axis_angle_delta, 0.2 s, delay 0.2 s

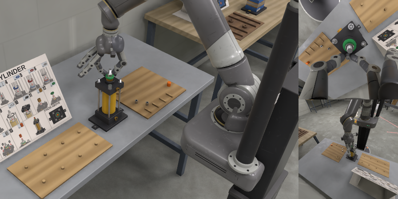R 621 2 218, -1 0 -100, 68 73 -1, 15, tips 0 -22 175, 30 116 165, 0 17 178, -30 120 161. Base. Camera -254 967 1101, 44 -65 -62, -78 -62 10

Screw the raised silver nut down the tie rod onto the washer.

position: 0.0 0.0 0.0; rotation: 0.00 0.00 1.00 36.5; gripper: 0.7; thumb: 0.0 0.4 0.0; index: 0.0 0.8 -0.7; middle: 0.0 -0.7 -0.2; ring: 0.0 0.2 -0.1
base: 0.0 0.0 0.0
